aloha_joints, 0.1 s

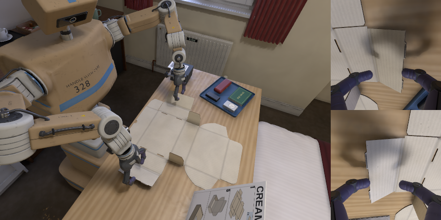R joints 120 31 -121 103 -58 9 70, 465 -223 41, 21 12 -97, -3 99 11, 52, tips 0 -37 132, 0 31 131. L joints 119 36 -119 105 -61 7 69, 458 244 42, 21 -11 -97, 2 99 -11, 52, tips 0 37 132, 0 -31 130. Torso joints 381. Base. Camera 644 -485 736, -23 64 -73, 91 41 7
[2.081, 0.624, -2.072, 1.832, -1.065, 0.130, 1.197, 0.41, 0.000, 0.037, 0.132, 0.000, -0.031, 0.130, 2.093, 0.542, -2.110, 1.792, -1.014, 0.154, 1.229, 0.41, 0.000, -0.037, 0.132, 0.000, 0.031, 0.131, 0.381, 0.000, 0.000, 0.000]

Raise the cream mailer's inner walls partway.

[2.121, 0.551, -2.042, 1.826, -1.080, 0.179, 1.270, 0.33, 0.000, 0.027, 0.129, 0.000, -0.032, 0.131, 2.115, 0.478, -2.070, 1.767, -1.038, 0.198, 1.276, 0.29, 0.000, -0.026, 0.129, 0.000, 0.031, 0.131, 0.380, 0.000, 0.000, 0.000]
